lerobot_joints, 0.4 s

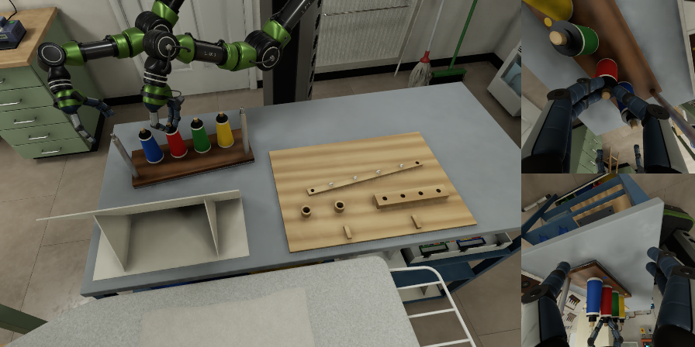R joints 24 48 56 42 -83 151, 715 -378 95, -11 41 -91, -96 -28 -1, 110, tips 0 -65 146, 12 62 147, -12 63 147. L joints -32 46 73 -18 -84 -156, 674 -107 155, 0 2 -100, 100 -6 0, 13, tips 0 15 145, 12 -14 147, -12 -17 146. Torso joints 597. Base. Camera 1182 448 813, -54 -27 -80, -40 92 -4
{"right_j1.pos": 24.3, "right_j2.pos": 47.8, "right_j3.pos": 56.0, "right_j4.pos": 42.0, "right_j5.pos": -83.4, "right_j6.pos": 151.5, "right_grip.pos": 87, "right_thumb_x.pos": 0.0, "right_thumb_y.pos": -64.6, "right_thumb_z.pos": 146.0, "right_index_x.pos": 11.5, "right_index_y.pos": 62.3, "right_index_z.pos": 147.1, "right_middle_x.pos": -11.5, "right_middle_y.pos": 62.9, "right_middle_z.pos": 146.8, "left_j1.pos": -32.0, "left_j2.pos": 45.9, "left_j3.pos": 73.5, "left_j4.pos": -18.5, "left_j5.pos": -83.6, "left_j6.pos": -155.8, "left_grip.pos": 10, "left_thumb_x.pos": 0.0, "left_thumb_y.pos": 14.9, "left_thumb_z.pos": 145.3, "left_index_x.pos": 11.5, "left_index_y.pos": -14.0, "left_index_z.pos": 146.6, "left_middle_x.pos": -11.5, "left_middle_y.pos": -16.9, "left_middle_z.pos": 146.3, "t1.pos": 597.5, "forward.pos": 0.0, "left.pos": 0.0, "turn_left.pos": 0.0}

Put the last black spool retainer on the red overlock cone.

{"right_j1.pos": 24.3, "right_j2.pos": 47.9, "right_j3.pos": 55.8, "right_j4.pos": 42.0, "right_j5.pos": -83.4, "right_j6.pos": 151.4, "right_grip.pos": 87, "right_thumb_x.pos": 0.0, "right_thumb_y.pos": -64.6, "right_thumb_z.pos": 146.1, "right_index_x.pos": 11.5, "right_index_y.pos": 62.7, "right_index_z.pos": 147.0, "right_middle_x.pos": -11.5, "right_middle_y.pos": 63.3, "right_middle_z.pos": 146.7, "left_j1.pos": -32.0, "left_j2.pos": 45.7, "left_j3.pos": 73.2, "left_j4.pos": -18.5, "left_j5.pos": -83.1, "left_j6.pos": -155.7, "left_grip.pos": 10, "left_thumb_x.pos": 0.0, "left_thumb_y.pos": 15.8, "left_thumb_z.pos": 145.0, "left_index_x.pos": 11.5, "left_index_y.pos": -13.5, "left_index_z.pos": 146.1, "left_middle_x.pos": -11.5, "left_middle_y.pos": -17.7, "left_middle_z.pos": 146.1, "t1.pos": 597.4, "forward.pos": 0.0, "left.pos": 0.1, "turn_left.pos": 0.0}
